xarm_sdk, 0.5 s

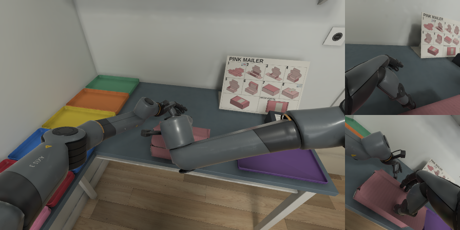R 543 51 935, 17 -2 -99, 98 -7 17, 50, tips 17 13 123, 27 80 125, 6 79 124, -16 80 121. L 752 56 841, -2 -71 -71, -100 3 0, 96, tips 17 11 122, 29 -105 124, 6 -105 125, -18 -105 121. Base. Head 9 41. Camera 134 12 1399, 74 11 -66, 15 -99 0
right.set_servo_cartesian([543.1, 50.5, 934.5, 170.2, 0.4, 86.1])
right.set_gripper_position(441)
right.move_thumb(17.1, 13.5, 123.2)
right.move_index(26.6, 80.2, 124.7)
right.move_middle(5.6, 79.3, 124.4)
right.move_ring(-15.5, 80.0, 121.2)
left.set_servo_cartesian([752.1, 56.4, 840.8, 179.9, -45.0, -91.5])
left.set_gripper_position(850)
left.move_thumb(16.7, 11.1, 122.4)
left.move_index(28.9, -104.5, 123.9)
left.move_middle(5.6, -105.2, 125.0)
left.move_ring(-17.8, -104.8, 121.3)
base.move(0.0, 0.0, 0.0)
head.move(8.6, 41.3)

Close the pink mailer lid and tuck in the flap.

right.set_servo_cartesian([546.2, 52.0, 928.4, 160.4, 0.3, 86.1])
right.set_gripper_position(445)
right.move_thumb(17.0, 13.1, 124.2)
right.move_index(26.5, 80.4, 124.7)
right.move_middle(5.6, 80.0, 124.3)
right.move_ring(-15.9, 80.1, 121.2)
left.set_servo_cartesian([749.3, 56.8, 840.9, 179.9, -45.0, -91.5])
left.set_gripper_position(848)
left.move_thumb(16.8, 11.2, 122.7)
left.move_index(28.5, -104.8, 123.8)
left.move_middle(5.6, -105.4, 125.0)
left.move_ring(-17.3, -104.5, 121.4)
head.move(8.7, 41.3)
